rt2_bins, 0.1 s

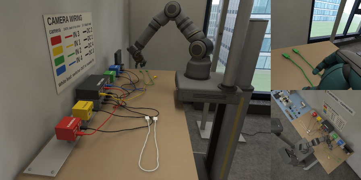R 427 -232 104, 36 -44 -82, -78 -63 0, 18, tips 13 18 105, 13 61 105, 5 37 62. Base. Camera 272 1054 495, 13 -90 -41, -99 -14 1

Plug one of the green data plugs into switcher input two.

0 128 111 124 128 128 121 195 128 128 128 128 128 128 128 128 128 128 128 128
